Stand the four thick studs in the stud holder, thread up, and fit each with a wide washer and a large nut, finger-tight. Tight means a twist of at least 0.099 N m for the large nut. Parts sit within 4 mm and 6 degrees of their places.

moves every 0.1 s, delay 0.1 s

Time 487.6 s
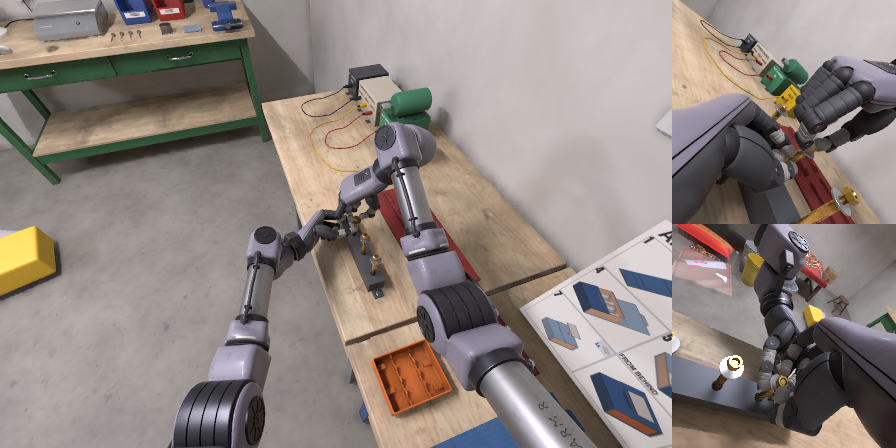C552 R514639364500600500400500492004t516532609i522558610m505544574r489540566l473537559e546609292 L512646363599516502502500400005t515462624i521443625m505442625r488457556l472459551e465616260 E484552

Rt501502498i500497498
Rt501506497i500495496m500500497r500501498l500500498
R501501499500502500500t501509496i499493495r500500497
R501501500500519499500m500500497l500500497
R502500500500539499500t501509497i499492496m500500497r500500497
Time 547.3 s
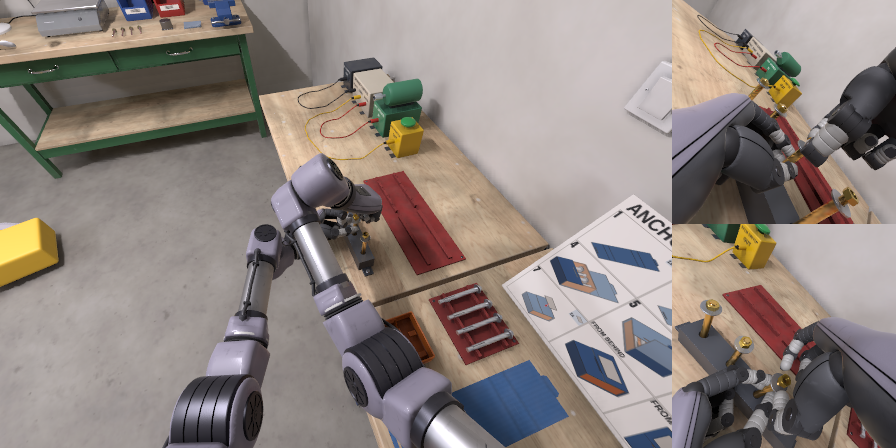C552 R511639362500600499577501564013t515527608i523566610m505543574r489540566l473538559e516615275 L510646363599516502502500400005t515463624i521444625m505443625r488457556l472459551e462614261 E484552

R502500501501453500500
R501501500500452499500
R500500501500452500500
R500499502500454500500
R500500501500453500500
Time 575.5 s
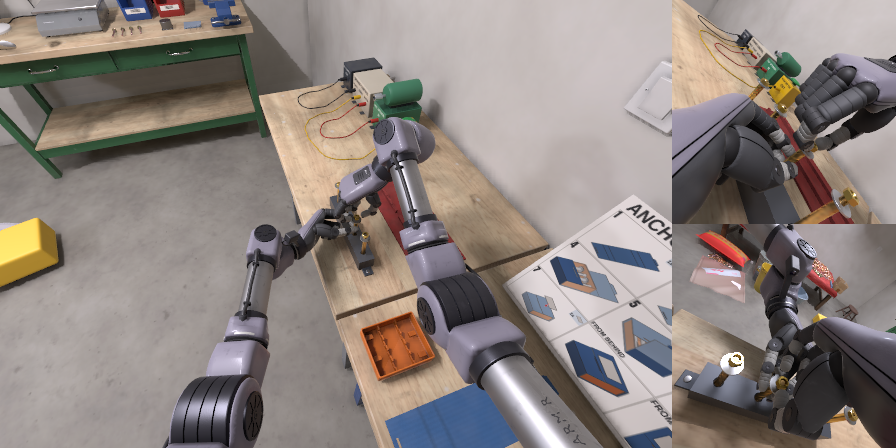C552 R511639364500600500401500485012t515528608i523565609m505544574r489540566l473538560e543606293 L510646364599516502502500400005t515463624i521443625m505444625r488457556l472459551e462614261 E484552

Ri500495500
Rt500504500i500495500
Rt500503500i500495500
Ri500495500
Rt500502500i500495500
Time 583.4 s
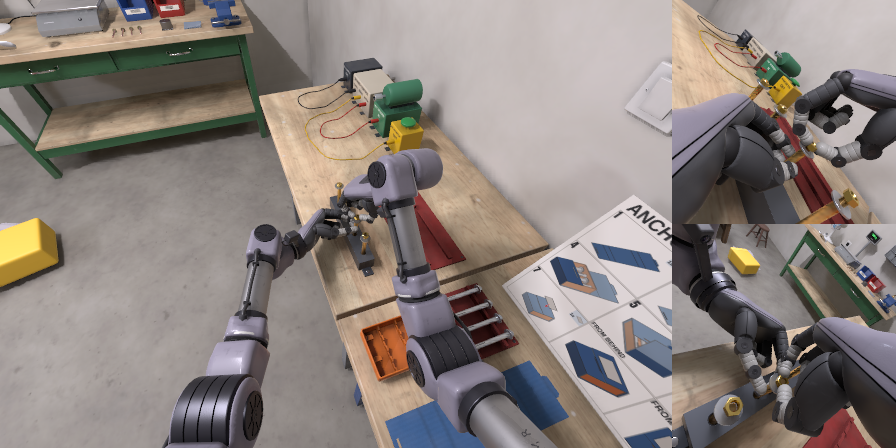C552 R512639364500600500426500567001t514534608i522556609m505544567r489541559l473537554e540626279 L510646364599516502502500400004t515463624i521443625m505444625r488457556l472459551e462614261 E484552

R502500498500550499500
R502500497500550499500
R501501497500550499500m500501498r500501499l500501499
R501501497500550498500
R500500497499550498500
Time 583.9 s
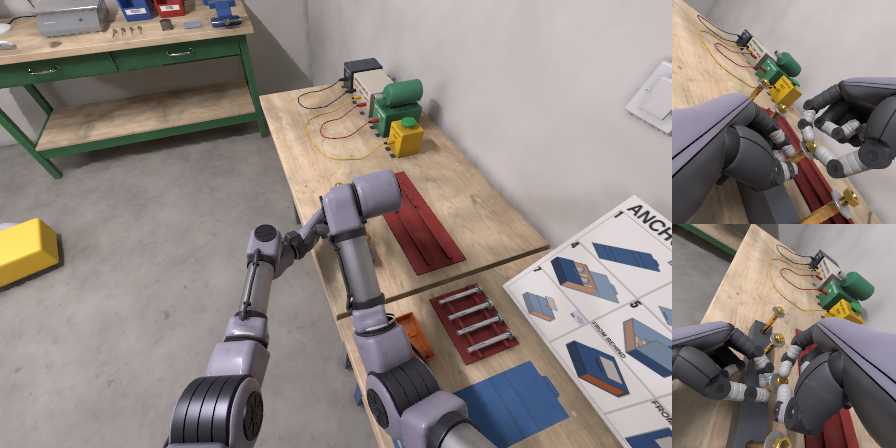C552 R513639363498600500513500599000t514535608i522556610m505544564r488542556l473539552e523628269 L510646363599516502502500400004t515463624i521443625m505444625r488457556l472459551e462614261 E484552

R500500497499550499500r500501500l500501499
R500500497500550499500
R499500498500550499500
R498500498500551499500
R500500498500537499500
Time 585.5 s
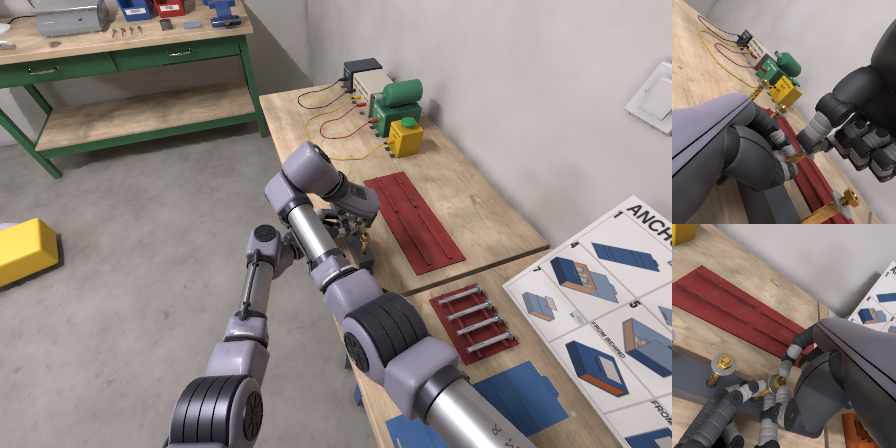C552 R513639362500600500599500514003t515533608i522558610m505545563r488543556l472540551e516602283 L510646364599516502502500400004t515463624i521444625m505445625r488457556l472459551e462614261 E484552

Rt501494500i501509499m500499505r500498505l500499504
Rt501497500i501506499m500498507r500497507l501498505
Rm500498508r500498507l501498506
R500501501500486500500i500499500m500500506r500499505
R500500501500466500500m500501504r500500503l500500503
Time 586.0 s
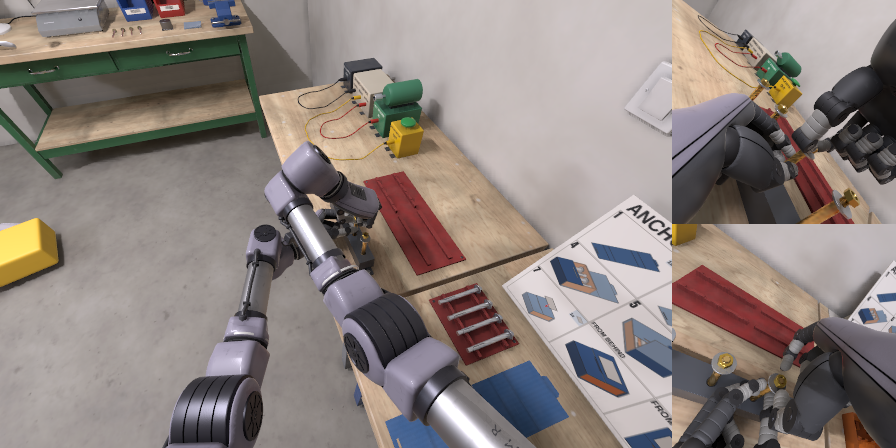C552 R513639362500600500599500515011t515528608i523566609m505543569r489540563l473538556e516603282 L510646364599516502502500400004t515463624i521444625m505445625r488457556l472459551e462614261 E484552

R501501500500454500500r500500502
R502501500500449500500m500500502l500500501
R502500501501448500500m500500501
R502500501501447500500
R501500500500448500500
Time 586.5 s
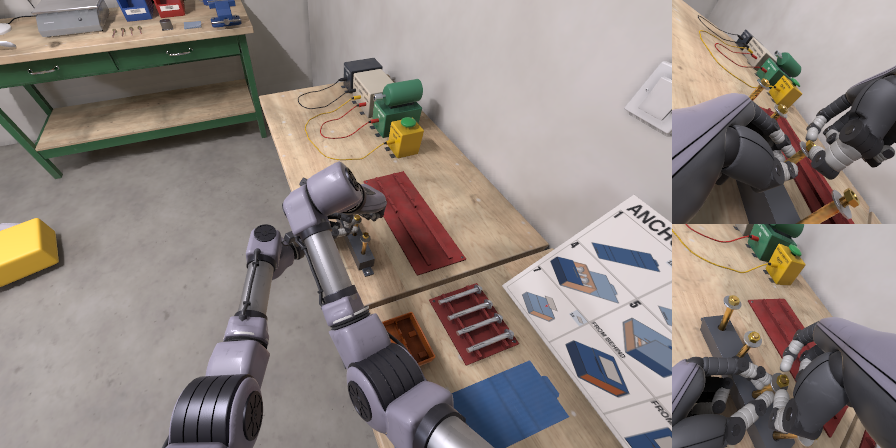C552 R513639363500600500556501583011t515528608i523565609m505543574r489540566l473538559e518623270 L510646364599516502502500400004t515463624i521444625m505445625r488457556l472459551e462614261 E484552

R501500501500448500500
R500500502500447500500
R500500502500447501500
R499499502500448501500
R500500501499448501500
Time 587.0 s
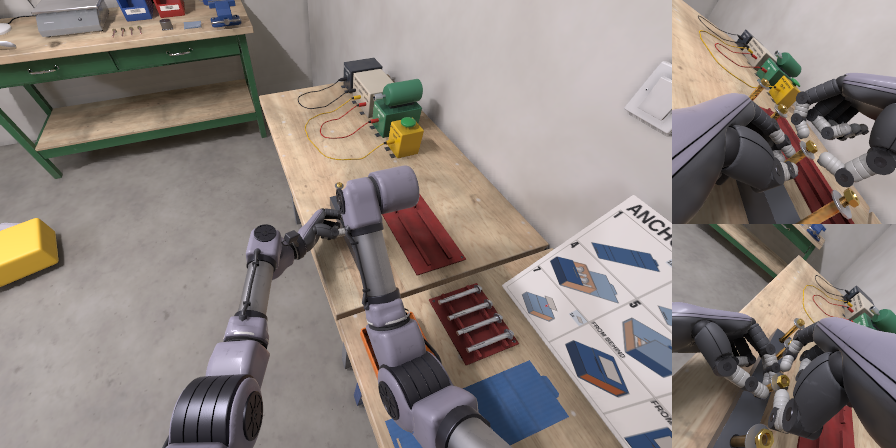C552 R513639364501600500460500592011t515528608i523565609m505543574r489540566l473538559e532629272 L510646364599516502502500400004t515463624i521444625m505445625r488457556l472459551e462614261 E484552

R500501500499447501500
R500500500499446501500
R499499501499449501500
R499499501499454501500
R499500500499460501500
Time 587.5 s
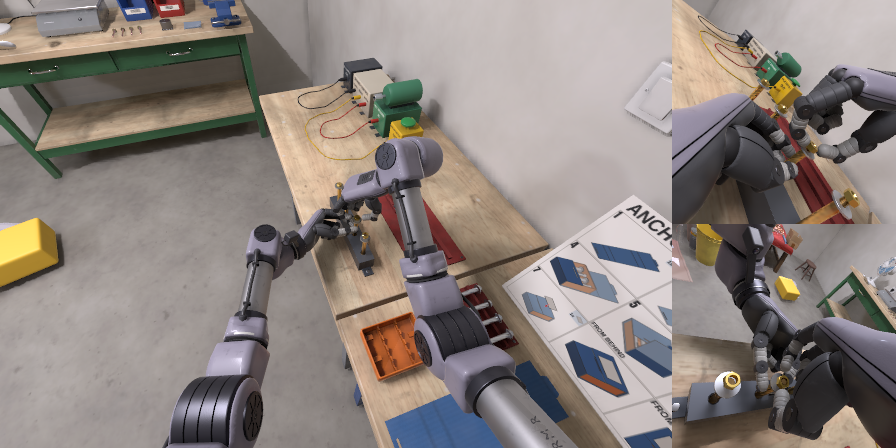C552 R512639364501600501401501517011t515528608i523565609m505543574r489540566l473538559e544616288 L510646364599516502502500400004t515463624i521444625m505445625r488457556l472459551e462614261 E484552

R500500499499476500500
R500499499499492500500
hold
R501500499500500500500
hold
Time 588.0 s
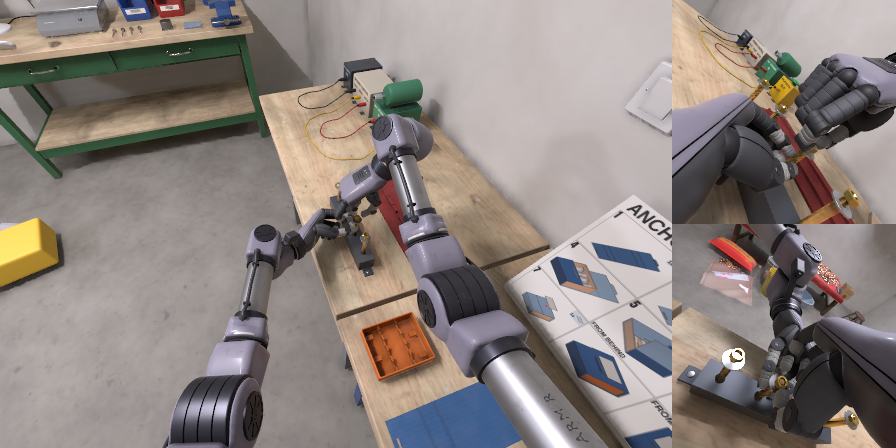C552 R512639364500600500402500479011t515528608i523565609m505543574r489540566l473538559e543602295 L510646364599516502502500400004t515463624i521444625m505445625r488457556l472459551e462614261 E484552

hold
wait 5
Rt500503500i500497500
Rt500504500i500495500
hold
Rt500503500i500495500
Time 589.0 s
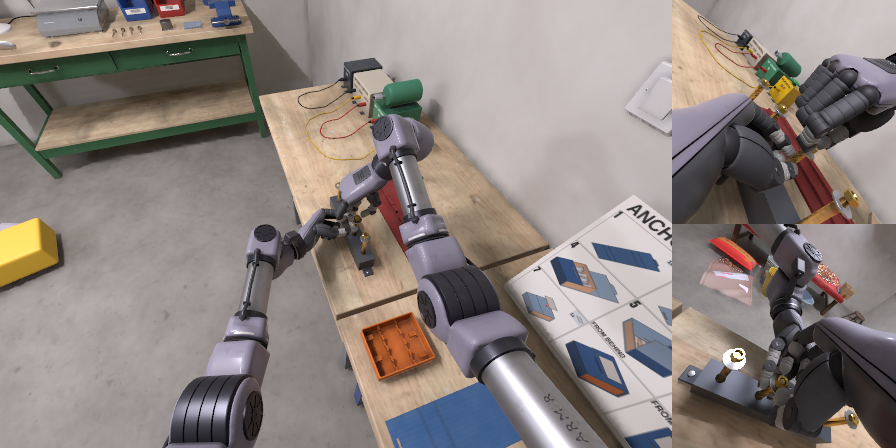C552 R512639364500600500402500479007t515531608i522561609m505543574r489540566l473538559e543603294 L510646364599516502502500400004t515463624i521444625m505445625r488457556l472459551e462614261 E484552

Ri500495500
Rt500502500i500495500
Rt500503500i500499500
Rt500499500i500499499
Rt501503498i500496497m500500499r500500499l500500499
Rt501506497i499493496m500500497r500500497l500500497
R501501500500510500500t501507497i499492496
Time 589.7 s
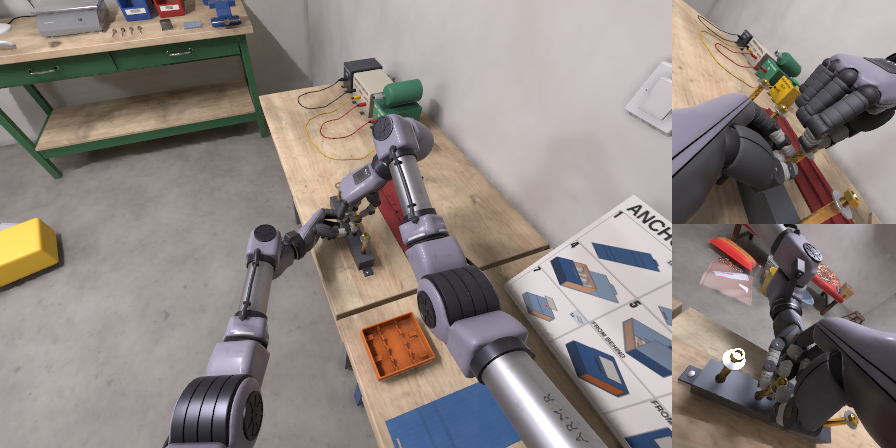C552 R512639364500600500402500479002t515533608i522557609m505543574r489540566l473538559e543603294 L510646364599516502502500400004t515463624i521444625m505445625r488457556l472459551e462614261 E484552

R502501500500529500500t501507498i499491496m500500497r500500497
R503501498500543500500t501508497m500500497r500500497l500500498
R503502497500549500500m500500497l500500498
R503502498500553500500t501507497m500500497r500500497l500500498
R503502498500552500500i499491495m500500497r500501497l500501498
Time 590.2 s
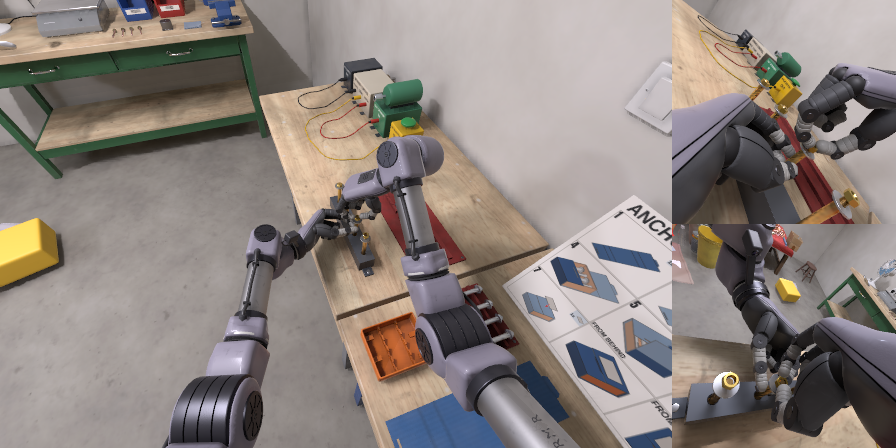C552 R512639364500600500406500535001t515534608i522557610m505543569r489540561l473538555e544621285 L510646364599516502502500400004t515463624i521444625m505445625r488457556l472459551e462614261 E484552

R503502497500553500500
R502502496500553499500m500500497r500501497l500501498
R502502496499553499500
R502502496499553499500
R501502496500553499500m500501498r500501499l500501499
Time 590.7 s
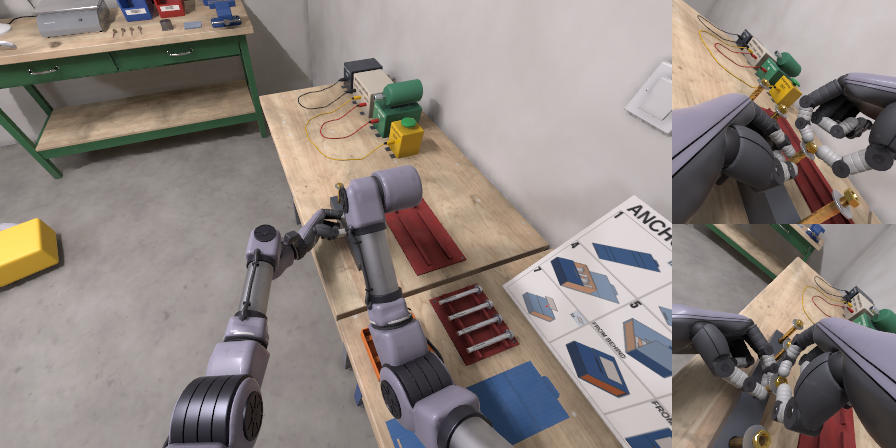C552 R513639363499600500479500598001t515535607i522557610m505543565r488541557l473539552e529629271 L510646363599516502502500400004t515463624i521444625m505445625r488457556l472459551e462614261 E484552

R500502495500553498500
R500502496500552498500
R500502496500553499500
R499502496499552499500
R498502497499553499500
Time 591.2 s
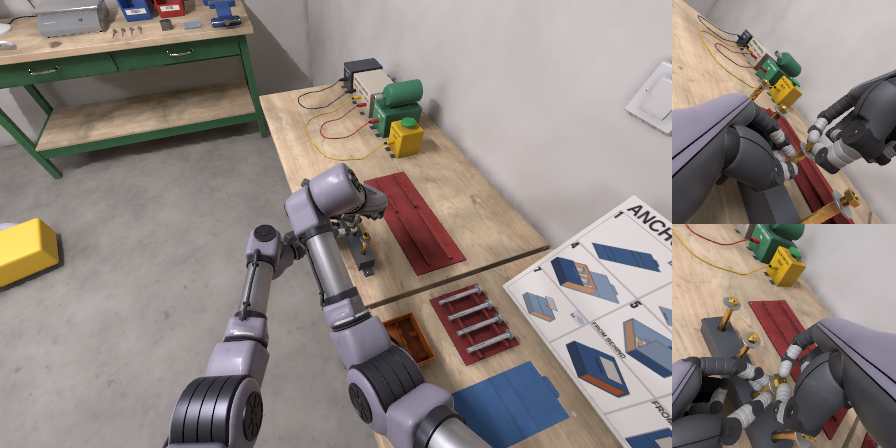C552 R513639362499600501570500571001t516535607i522557610m505544563r488542556l472540552e517620271 L510646363599516502502500400004t515463624i521444625m505445625r488457556l472459551e462614260 E484552

R499502498500547499500
R500502497500528499500
Rt501505499i499490494r500501500l500501499
Lt503488496i500503499m500506497
Lt502493498i500501500m500502499r500501502l500501502
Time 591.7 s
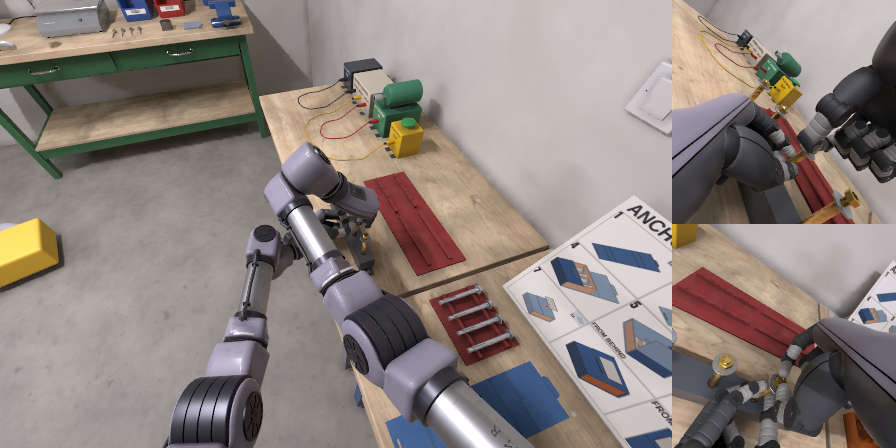C552 R512639362500600501599500514001t516535607i522557610m505544563r488542556l472540551e516603282 L510646363599516502502500400003t515463624i521444625m505446624r488457556l472459551e462614260 E484552

Rt500504499i499493496
Rt500501500i500498499 Lr500502504l500502503
Rt500499500i500501500 Lt501493498l500501503
hold
Rt500498500i500501500 Li500502499r500500501
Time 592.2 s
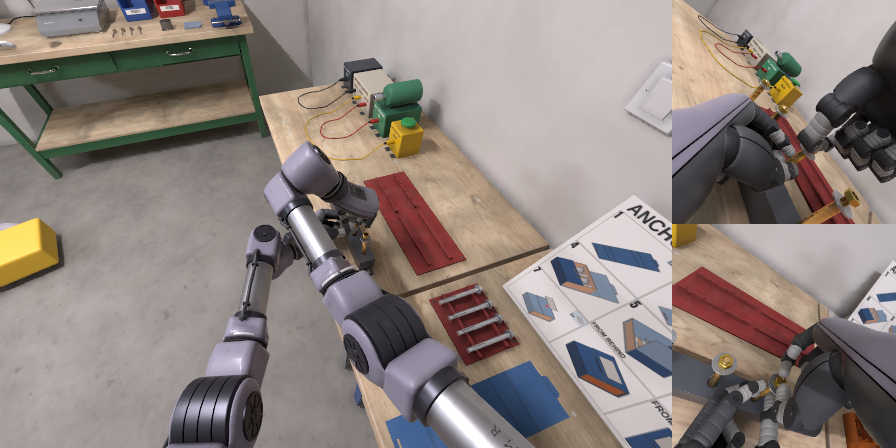C552 R513639362500600501599500514001t516534607i522557610m505544563r488543556l472541551e516603282 L510646364599516502502500400005t515464625i521443625m505444624r488459560l473461554e462614260 E484552

Ri500501500 Lr500500501
R500500500t500496500i500503500
Rt500495500i501507499m500499504r500498503l500498503
Rt500496501i501507499m500499507r500499505l500499504
Ri501504499m500499508r500499505l500499504
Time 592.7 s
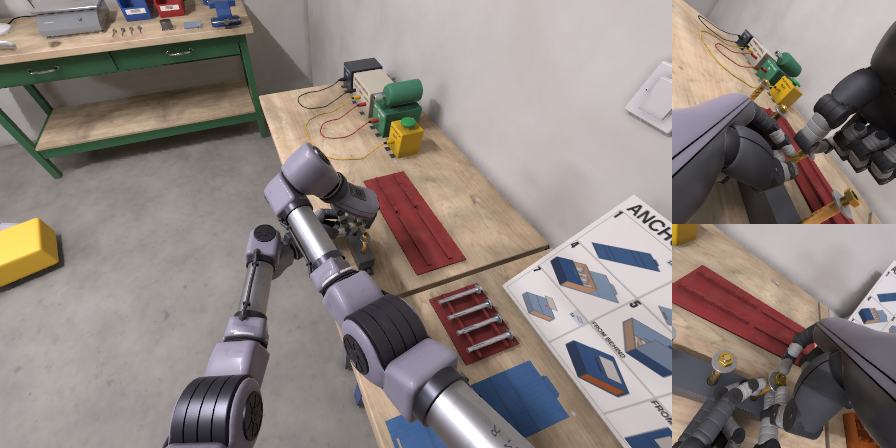C552 R512639362500600500599500515008t516530607i522562610m505544564r488543556l472540551e515603282 L510646364599516502502500400005t515463624i521443625m505444625r488459561l473461555e462614261 E484552

R501500500500495500500i500501500m500500506r500499506l500499505
R501500501500477501500i500499500m500500504r500499505
R501500500500459500500m500500503r500499504l500499504
R502500499500452499500i500499500r500499502l500499502
R503500500500450500500
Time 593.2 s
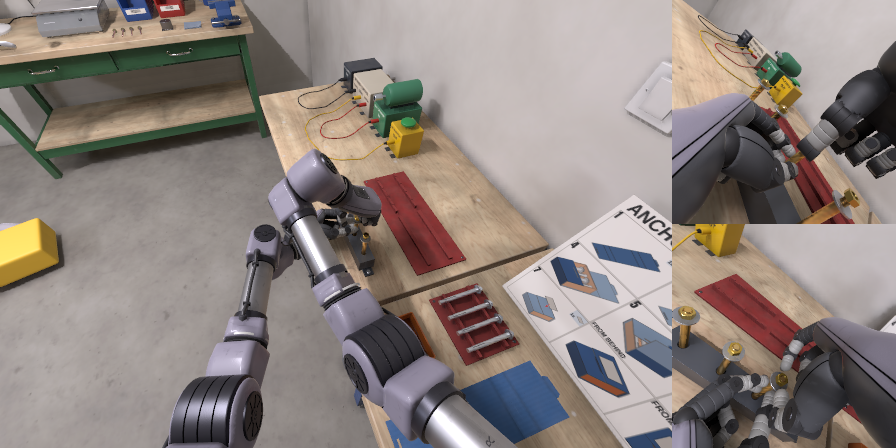C552 R512639362499600500589501546011t516528608i523565609m505543573r489541565l473538558e516613276 L510646363599516502502500400005t515463624i521443625m505444625r488459561l473461555e462614261 E484552

R503500502500452500500
R502500502501452500500
R501500501501451500500
R501501501500451500500
R501501502500450500500
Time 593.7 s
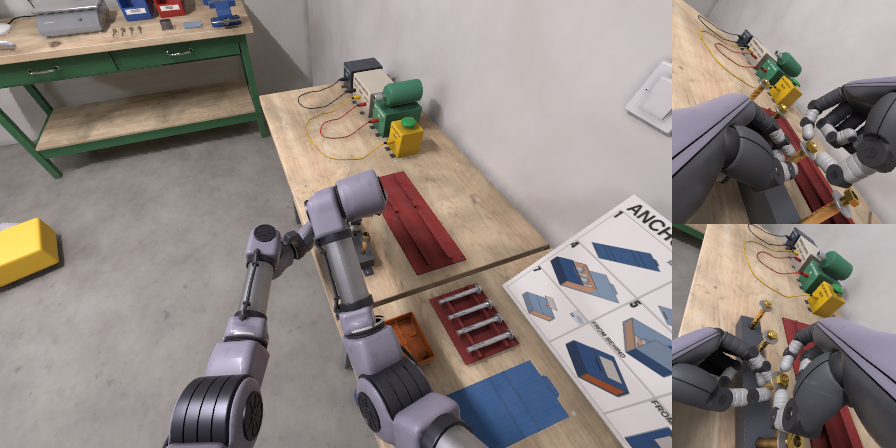C552 R513639363500600500515500599011t516528608i523565609m505543574r489540566l473538559e522628268 L510646364599516502502500400005t515463624i521443625m505444625r488459561l473461555e462614261 E484552

R500500502500450500500
R500499502499451501500
R499499502499450501500
R500499502499450501500
R500500501499450501500
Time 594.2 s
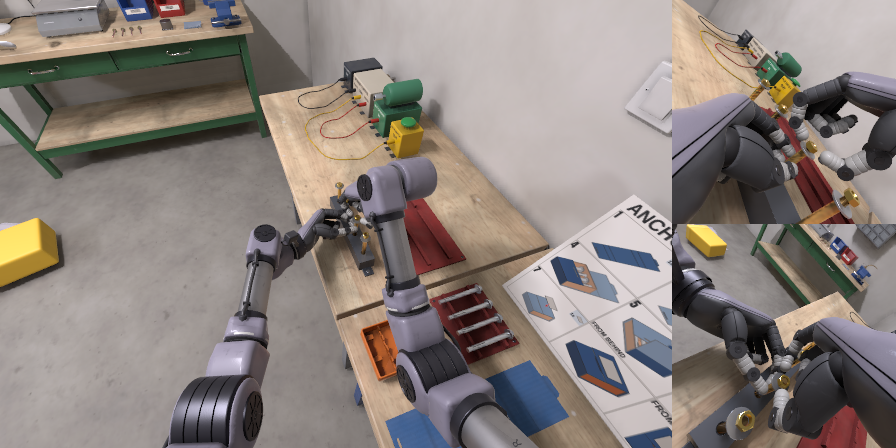C552 R512639364501600500429500570011t516528608i523565609m505543574r489540566l473538559e538627278 L510646364599516502502500400005t515463624i521443625m505444625r488459561l473461555e462614261 E484552

R499500501499451501500
R499499500499455501500
R500499499499474501500
R501499499499491500500
hold
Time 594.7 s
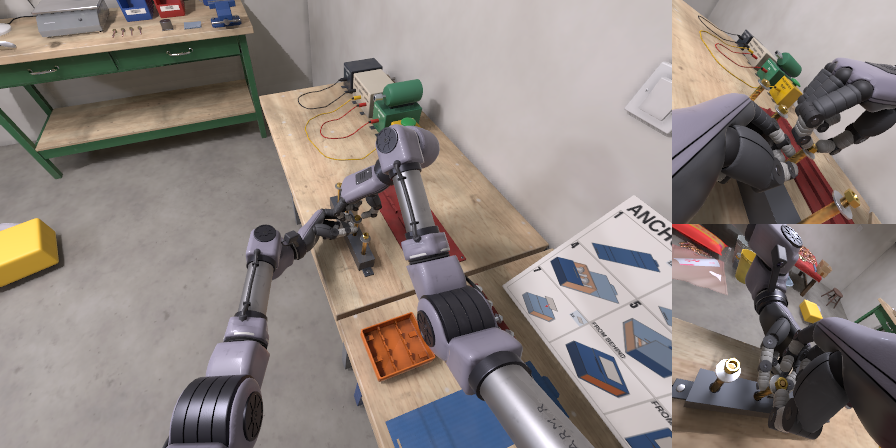C552 R512639364500600500400500498011t516528608i523565609m505543574r489540566l473538559e544611291 L510646364599516502502500400005t515463624i521443625m505444624r488459561l473461555e462614260 E484552

R501500500500500500500
hold
Rt500501500i500498500
Rt500504500i500495500
L503501500
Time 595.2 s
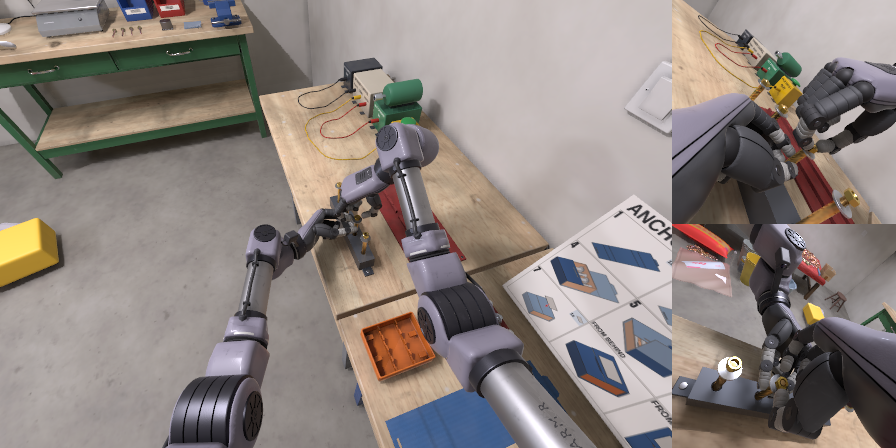C552 R512639364500600500400500497010t516529608i522564610m505543574r489540566l473538559e544610291 L510646364599516502502500400005t515463624i521443625m505444625r488459561l473461555e462614261 E484552

Rt500504500i500495500
Ri500495500
Rt500497500i500495500 L503500499
Rt500497500i500495500
Rt500500499i500499500
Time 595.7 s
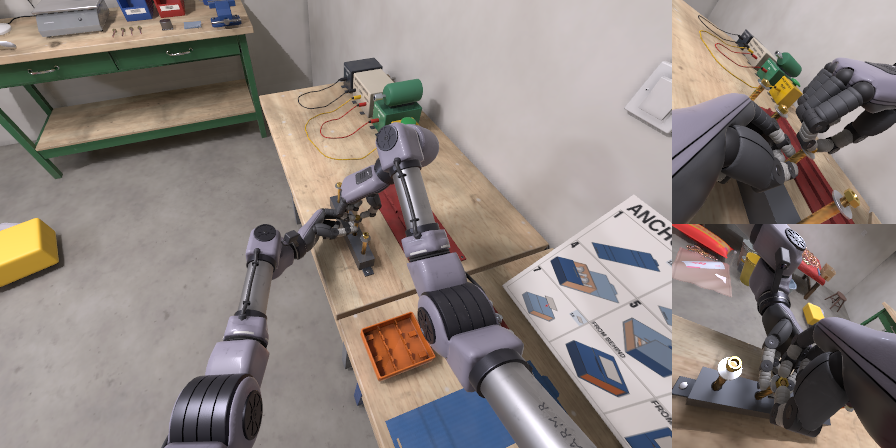C552 R512639364500600500400500497004t516531608i522556610m505543574r489540566l473538559e544610291 L510646364599516502502500400005t515463624i521443625m505444624r488459561l473461555e462614261 E484552

Rt501506498i500496497m500500499r500500499l500500499
Rt501510497i500493495m500500497r500500497l500500497
Rt501509497
Rt501506498i500494496m500500497r500500497
R501501500500505500500t501507498i500492496m500500497r500500497l500500498
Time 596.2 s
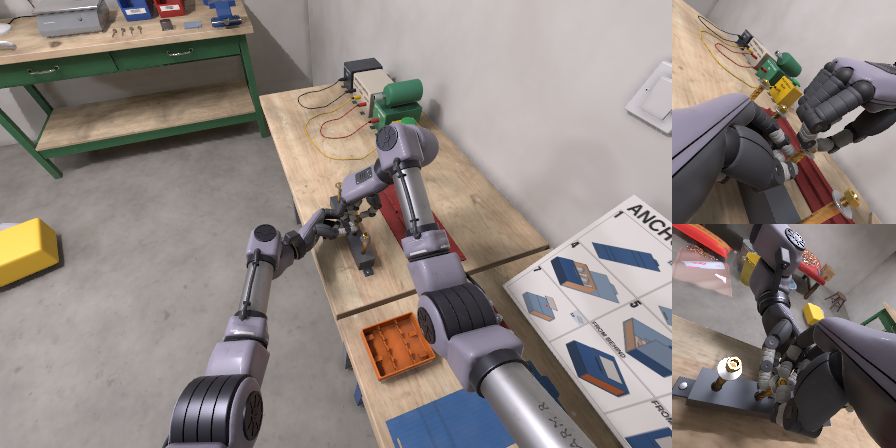C552 R512639364500600500400500497002t516533608i522556610m505543571r489540563l473538556e544610291 L510646364599516502502500400005t515463624i521443625m505444624r488459561l473461555e462614261 E484552

R502501500500523500500m500500497l500500498 L503501499
R503501499500541499500t501508497i499492495m500500497r500500497l500500498
R503502498500548500500t501509497i499490494m500500497r500501497l500501498
R503502498500550500500t501510496i499489493m500500497l500501498
R503502499500551500500m500500497r500501498l500501498 L504501499
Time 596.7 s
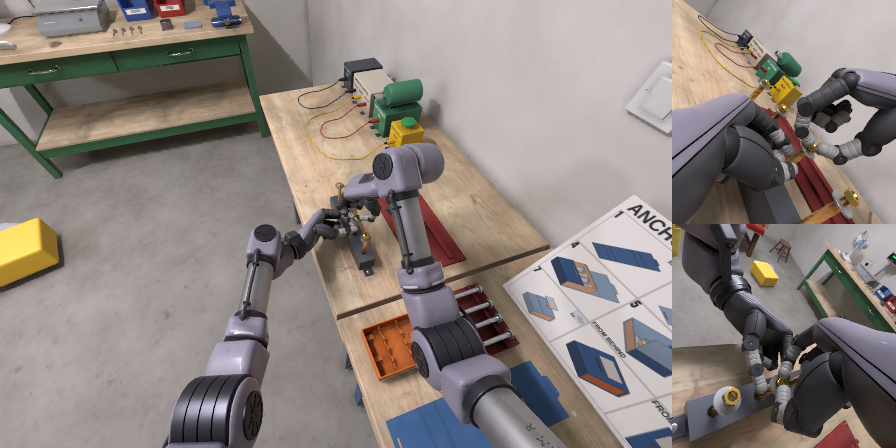C552 R512639364500600500416500554001t515533608i522556610m505543567r488541558l473538554e543623283 L510646364599516502502500400005t515463624i521443625m505444625r488459561l473461555e462614261 E484552

R503502498500550500500t502510496m500500497r500501498l500501498
R503502498500550499500m500501498
R502502497500551499500
R502502497500550499500m500502499r500501499l500501499
R502502497500550499500
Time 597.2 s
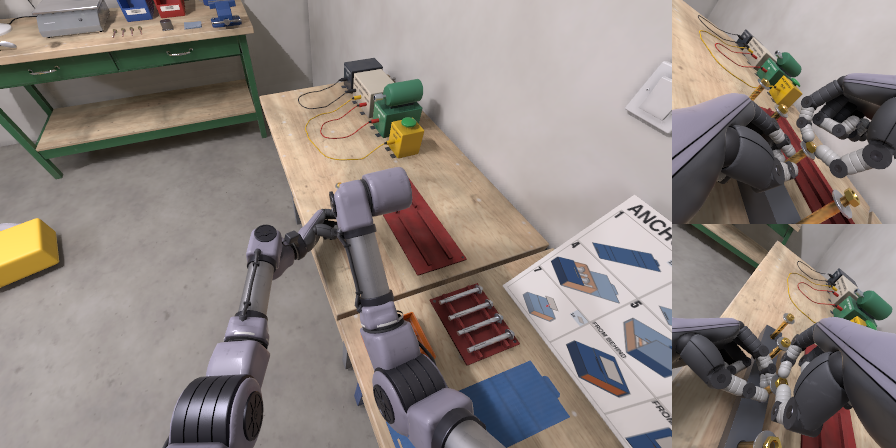C552 R513639364499600500496500600001t515534608i522556610m505544563r488542556l472539551e528629270 L510646364599516502502500400005t515463624i521443625m505444624r488459561l473461555e462614261 E484552

R502502497500550499500
R501502497499550499500
R501502497499550499500
R500502497500549499500
R500502497500551499500 Li500503499m500503500
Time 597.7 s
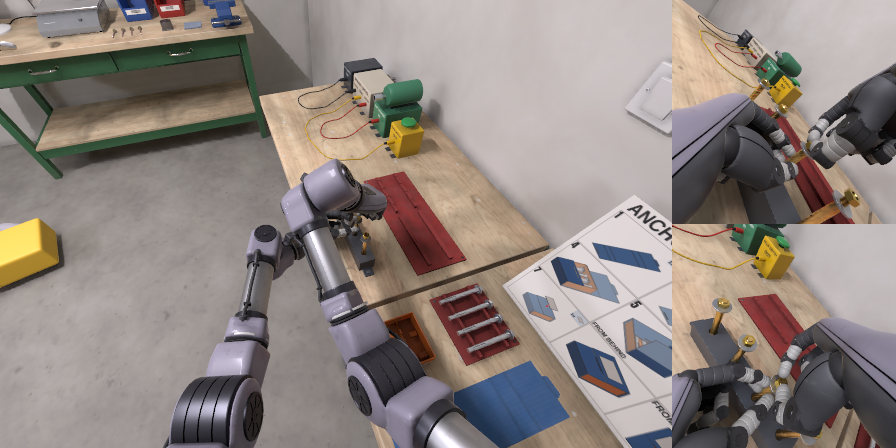C552 R513639363499600500578501562002t516534607i522556610m505545563r488543556l472540551e517620272 L510646363599516502502500400005t515463624i521443625m505444624r488459561l473461555e462614260 E484552

R500502498499545499500
R500502498499527499500
Lt501491498i500504499m500504499r500500499
R501502497 Lt501489497l500500499
R501502498 Lt501488496i500505498m500504498
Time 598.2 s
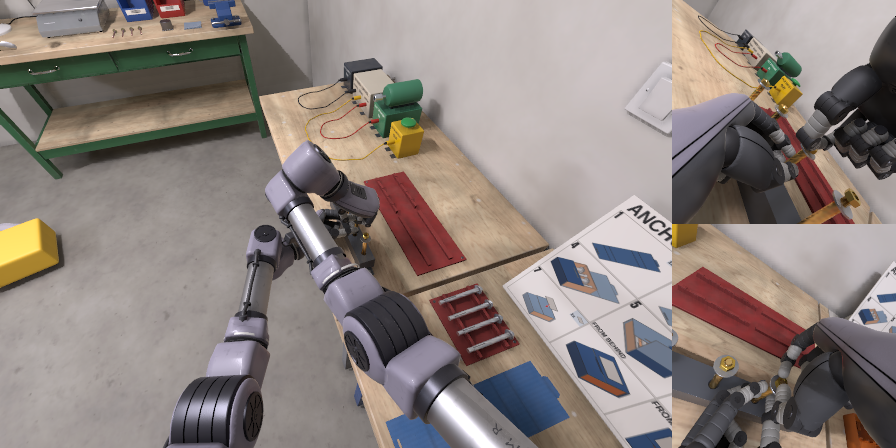C552 R513639363500600500599500514002t516534607i522556610m505545563r488543556l472540551e516602283 L510646364599516502502500400005t515464625i521444625m505444625r488459561l473461555e462614260 E484552

hold
Rt500506498i499491495 Lt501487496m500505498r500499498l500500499
Rt500502500i500497499
Rt500499500i500501500
hold
Rt500498500i500501500
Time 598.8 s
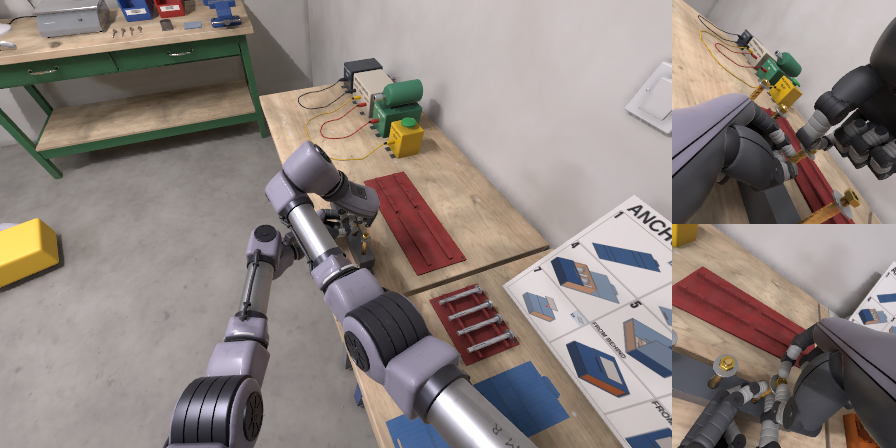C552 R513639362500600500599500514003t516534607i522557610m505545563r488543556l472540551e516602283 L510646364599516502502500400004t515463624i521444625m505444625r488458558l473461553e462614260 E484552

Rt500498500i500501500
Rt500496500i500503500
Rt500495500i501508499m500499504r500499503l500499503
Rt500497501i501508499m500499506r500499505l501498505
Ri501504499r500499505l501497506
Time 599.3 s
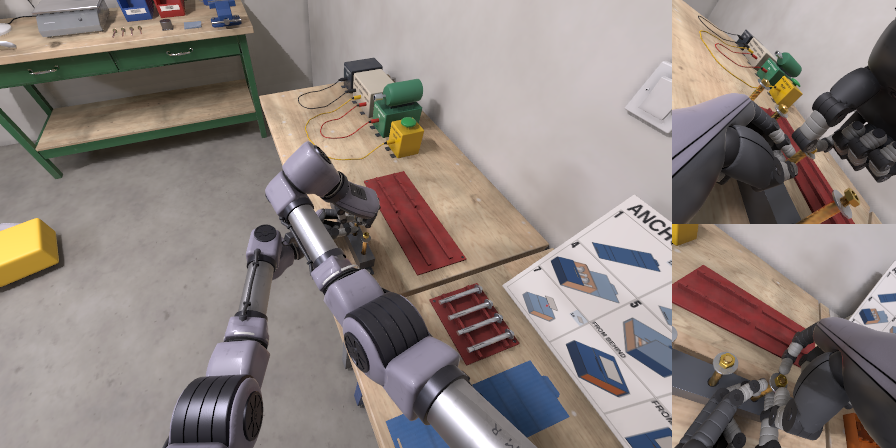C552 R513639362500600500599500515010t516529607i522563610m505545565r488542557l472539552e516602283 L510646364599516502502500400004t515462624i521443625m505444625r488458558l473461553e462614261 E484552

R501500500500496500500i500499500m500500506r500499506l500499505
R501500500500478500500i500498500m500500505r500499505l500500504
R502500500500460500500m500499505r500499505
R503501498500453500500
R503500499500451500500
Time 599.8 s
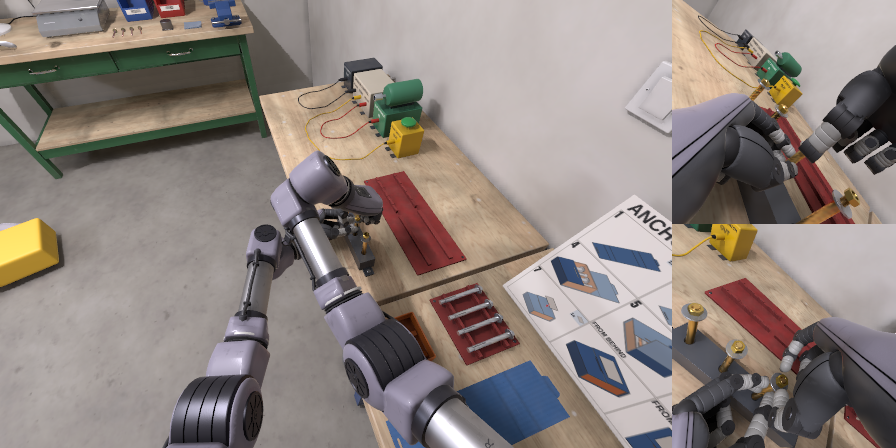C552 R513639362499600500584501554011t516528608i522564610m505544573r489540565l473538559e516613277 L510646363599516502502500400004t515462624i521443625m505444625r488458558l473461553e462614261 E484552

R502500501500451500500 Lt502489496i500506498m500507497l500499499
R502500502501451500500
R502500501501451500500
R502501501500450500500
R501501502500450500500
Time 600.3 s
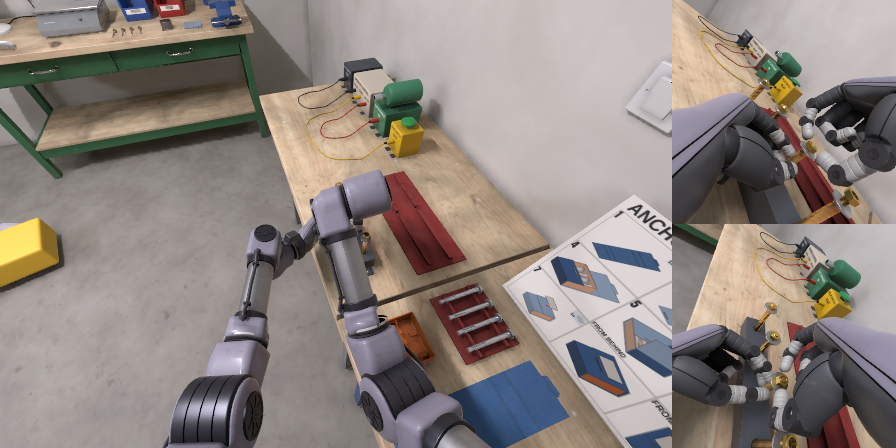C552 R513639363500600500507500600010t516528608i522564610m505543574r489540566l473538559e522628268 L510646364599516502502500400004t515462624i521443625m505444625r488458558l472460553e462614261 E484552

R501500502500449500500
R500500502500449500500
R500499502499449501500
R500500501498449501500
R500500501499449501500
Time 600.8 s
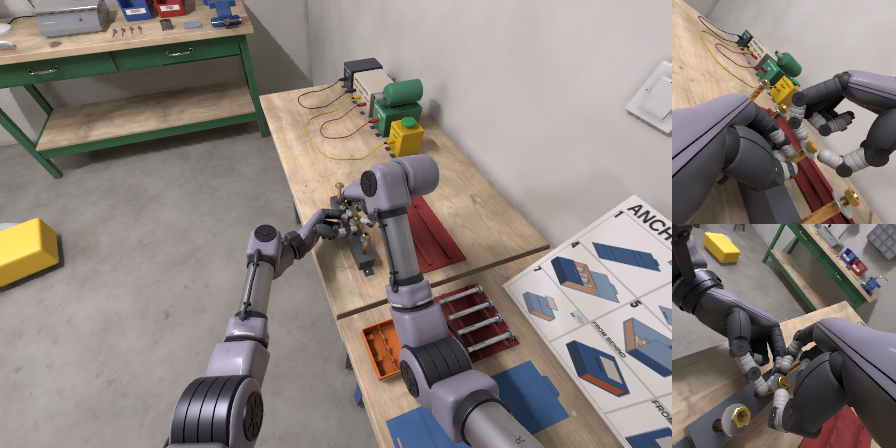C552 R513639364501600501423500563010t516528608i522564610m505543574r489540566l473538559e539627278 L510646364599516502502500400004t515463624i521443625m505444625r488458558l472460553e462614261 E484552

R500500500499450501500
R500499500499453501500
R501499500499472501500
R501499499499491500500
hold
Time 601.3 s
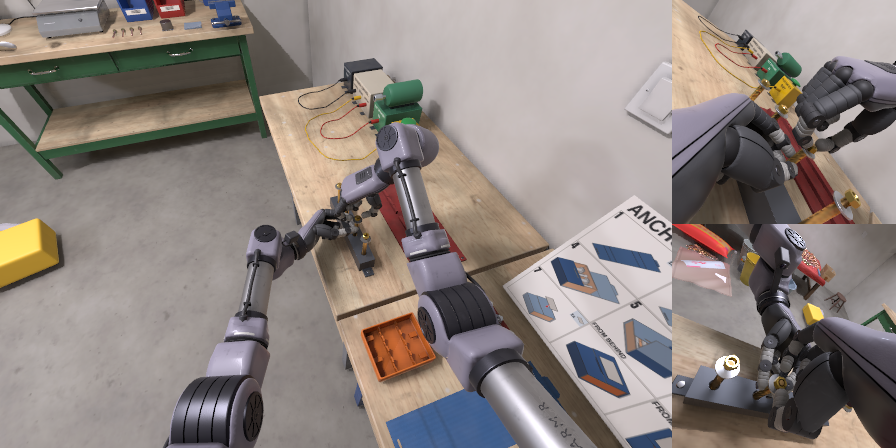C552 R512639364500600501400500495010t516528608i522564610m505543574r489540566l473538559e544610291 L510646364599516502502500400004t515463624i521444625m505444625r488458558l472460553e462614260 E484552

hold
hold
R502500500500500500500
Rt500503500i500497500
Rt500504500i500495500
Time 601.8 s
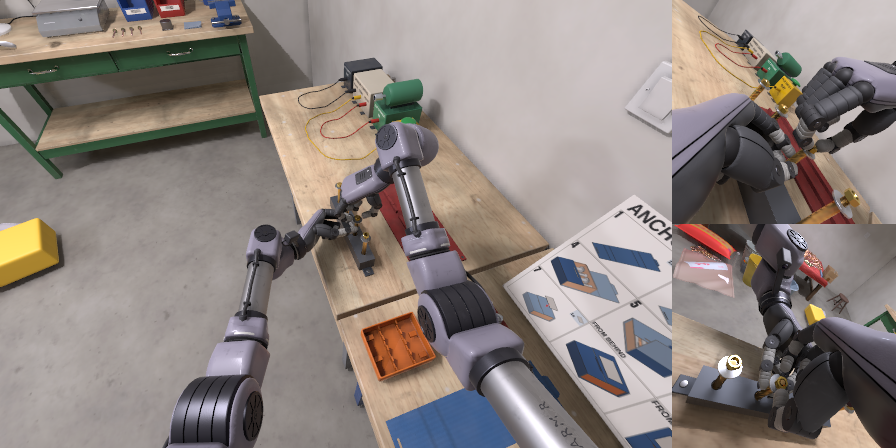C552 R512639364500600500400500495010t516528608i522564610m505543574r489540566l473538559e544609292 L510646364599516502502500400004t515463624i521444625m505444625r488458558l472460553e462614261 E484552

hold
Rt500503500i500495500
Ri500495500
Rt500502500i500495500
Rt500499500i500499500
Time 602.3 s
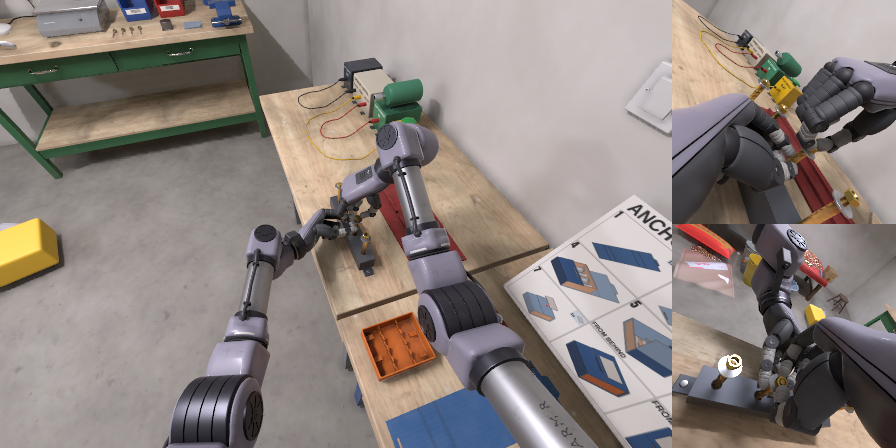C552 R512639364500600500400500495002t516533609i522557610m505543574r489540566l473538559e544609292 L510646364599516502502500400004t515463624i521444625m505444625r488458558l472460553e462614261 E484552

Rt500503498i500496497m500500499r500500499
Rt501507496i500493495m500500497r500500497l500500497
Rt501510495i499491494
R502501500500511500500m500500497r500500497
R503501500500532500500t501511496i499489494m500500497r500500497l500500498
R503501498500545500500m500500497l500500498
R503501497500549500500t501510496m500500497r500500497l500500498
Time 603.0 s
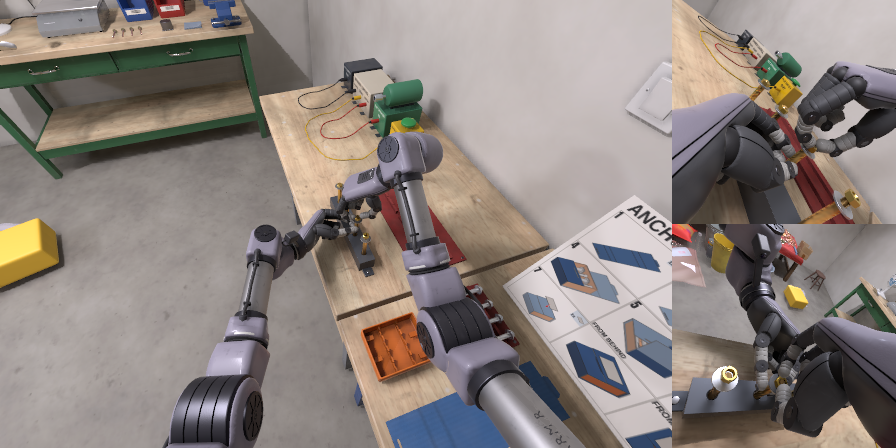C552 R512639364500600500403500525001t516534608i522557610m505543569r489540562l473538556e545616288 L510646363599516502502500400004t515463624i521444625m505444625r488458558l472460553e462614260 E484552

R503502498500551500500m500500497r500500497l500501498
R503502498500551500500
R503502498500550499500i499488493m500500497r500501497l500501498
R502502497499551499500
R502502497500550499500
